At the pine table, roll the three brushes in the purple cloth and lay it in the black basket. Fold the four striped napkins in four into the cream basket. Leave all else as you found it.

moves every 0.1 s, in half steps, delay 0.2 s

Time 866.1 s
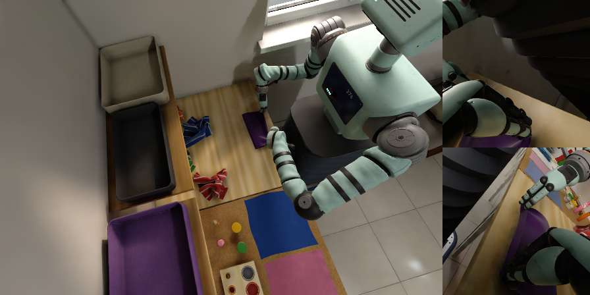C566 R540730405500600500498500400000t511543603i517546607m503537605e604704447 L550729361500600500485500401000t513464605i521456606m504458607e557665270

hold
hold
hold
Rt503511495i499487495m501497498 Lt501481493i496512495
R503496499t502503499i500494498m500503500 L502496501t500490497i497505498m499502498
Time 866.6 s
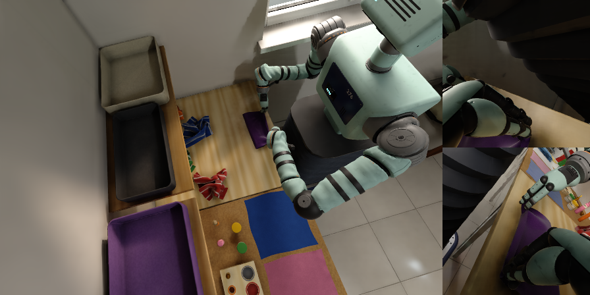C566 R541730405500600500498500400000t511543603i517546607m503537605e605704447 L551729361500600500482500402000t513463605i520456606m504458607e557666271

R503494499t502488501i500508500m499517502 L502494501t499509500i498492500m499486501
Rt501477501i500515499m499521501 Lt500520500i499484500m499482499
R502496501t501472501i500516499m499522501 L503496499t501519499i499483499m500481498
R502494501t500475500i499514498m501513500 L503496499t500516499m500488498
Rt500488500i500506500m501507500 L503494499
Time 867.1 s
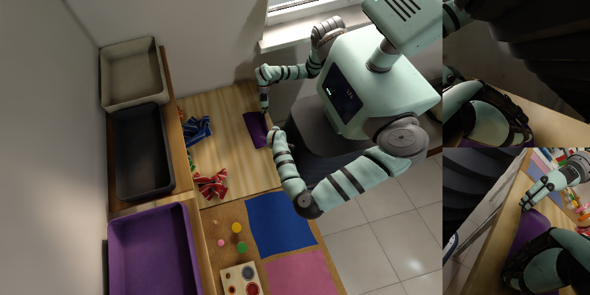C566 R541730405500600500498500400000t513538604i518551606m503548605e605704448 L551729361500600500482500402006t512468606i518450606m503449607e557665271

Rt500496500i500502500 Lm500498500
R501496498i500499500 Lt500501500
Rt500501500
hold
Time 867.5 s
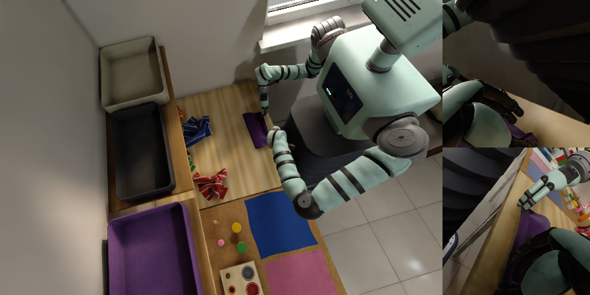C566 R541729405500600500498500400035t513515604i518563606m503562606e605703448 L551728361500600500482500402034t513484605i517437605m503437605e557665270

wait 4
R502496501 L502496501
R503490499e494482530 L502490501e499490502
R503480499499500502500e485458563 L500478500e501474503
R502468501e478438571 L500466500e503460503
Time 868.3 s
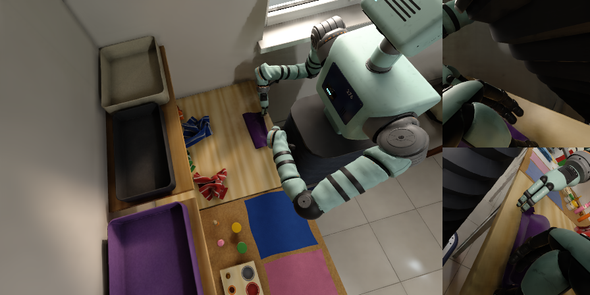C566 R541729405500600500498500400033t513516604i518562605m503562606e605703448 L551728361500600500482500402034t513484605i517437605m503437605e557665270

R502456501e473428567 L503458499e505450504
R502448501e470420564 L504450499e506444502
R503448499e471422554 L503448499e506444502
R500500500500500500500 L497496497e501500498
